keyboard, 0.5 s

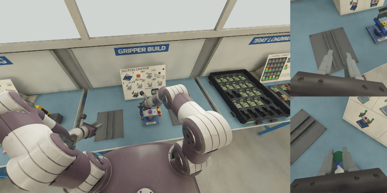R -40 741 473, -51 79 35, 52 -4 85, 23. L -311 685 283, 22 75 62, 94 1 -35, 32. Base. Camera 885, 0 80 60, 100 0 0

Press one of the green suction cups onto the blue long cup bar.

R> d1 f4 k2 j1 x23
